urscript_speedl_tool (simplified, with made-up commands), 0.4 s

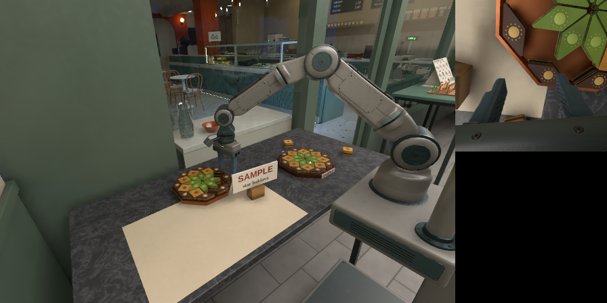R -26 462 788, -1 100 0, -73 -1 68, 58. Base. Camera 1415, -3 44 90, 100 6 0

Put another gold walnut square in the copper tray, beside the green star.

speedl(in_tool([-0.219, -0.066, 0.034, 0.01, 0.00, -0.32]), a=5)
rq_move(121)
set_base([0.000, 0.000, 0.000])
